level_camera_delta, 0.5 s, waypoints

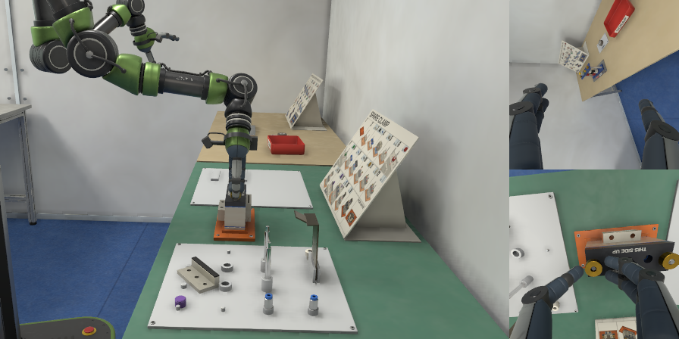R -31 364 1066, -1 100 1, -1 -1 100, 30, tips 0 -24 145, 12 23 147, -12 23 147. L -334 93 1835, 55 50 67, -32 87 -38, 126, tips 0 75 145, 12 -74 147, -12 -74 147. Base. Camera 1282, 1 28 96, 100 -4 0

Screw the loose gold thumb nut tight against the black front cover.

R499500499500363498499t500501500i500500500m500500500 L500500500 B500500500
